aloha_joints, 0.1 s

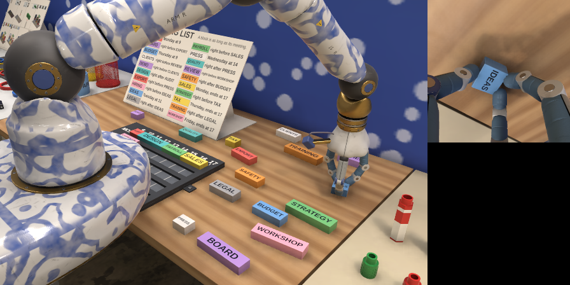R joints 30 61 3 73 3 40 -48, 592 -258 24, 12 3 -99, 95 29 12, 26, tips 0 -33 147, 12 8 146, -12 8 147. Torso joints 565. Base. Camera -199 -583 514, 66 61 -44, 68 -73 1
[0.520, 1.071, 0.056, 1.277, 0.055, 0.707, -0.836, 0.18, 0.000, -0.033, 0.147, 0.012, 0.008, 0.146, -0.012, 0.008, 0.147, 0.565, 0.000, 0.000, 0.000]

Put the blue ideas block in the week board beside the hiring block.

[0.521, 1.055, 0.056, 1.283, 0.055, 0.716, -0.836, 0.07, 0.000, -0.025, 0.144, 0.012, 0.003, 0.145, -0.012, 0.003, 0.146, 0.565, 0.000, 0.000, 0.000]
